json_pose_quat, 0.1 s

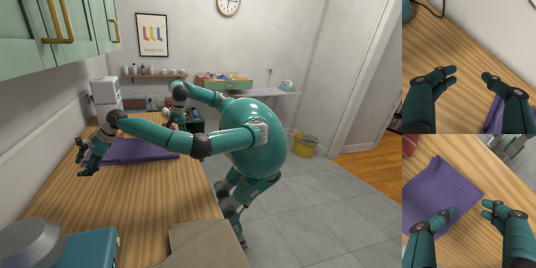R 443 72 1003, 12 -13 -98, -68 71 -17, 45, tips 0 -32 145, 12 31 147, -12 30 147. L 807 276 1013, 65 3 -76, 45 -82 36, 46, tips 0 32 145, 12 -31 146, -12 -31 147. Base. Camera 506 906 1433, -21 -87 -44, -98 22 3
{"right": {"position": [0.443, 0.072, 1.003], "rotation": [0.034, -0.370, 0.925, -0.081], "gripper": 0.045, "thumb": [0.000, -0.032, 0.145], "index": [0.012, 0.031, 0.147], "middle": [-0.012, 0.030, 0.147]}, "left": {"position": [0.807, 0.276, 1.013], "rotation": [0.091, 0.891, 0.289, 0.337], "gripper": 0.046, "thumb": [0.000, 0.032, 0.145], "index": [0.012, -0.031, 0.146], "middle": [-0.012, -0.031, 0.147]}, "base": [0.000, 0.000, 0.000]}

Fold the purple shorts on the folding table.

{"right": {"position": [0.444, 0.073, 1.003], "rotation": [0.030, -0.370, 0.925, -0.079], "gripper": 0.046}, "left": {"position": [0.808, 0.277, 1.012], "rotation": [0.090, 0.892, 0.290, 0.336], "thumb": [0.000, 0.033, 0.145], "middle": [-0.012, -0.032, 0.147]}, "base": [-0.001, -0.009, 0.036]}
